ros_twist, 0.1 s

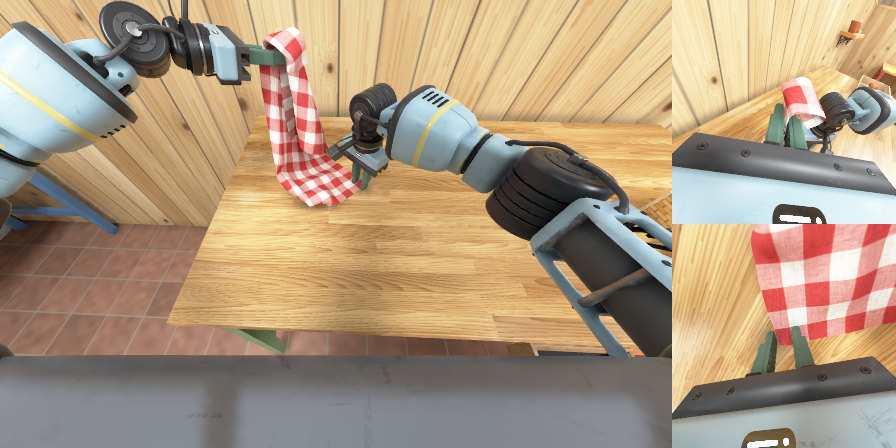R 647 -65 813, 4 3 -100, 72 69 5, 22. L 696 105 1085, 51 -83 -24, -85 -52 -1, 4. Base. Head 0 55. Camera 202 0 1248, 57 0 -82, 0 -100 0

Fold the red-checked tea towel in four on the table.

right_twist: {linear: {x: 0.000, y: 0.000, z: 0.000}, angular: {x: -0.01, y: 0.03, z: 0.01}}
right_gripper: {position: 0.019}
left_twist: {linear: {x: 0.000, y: 0.000, z: 0.000}, angular: {x: 0.00, y: 0.00, z: 0.00}}
left_gripper: {position: 0.006}
cmd_vel: {linear: {x: 0.000, y: 0.000}, angular: {z: 0.00}}
head: {pan: 0.00, tilt: 0.00}
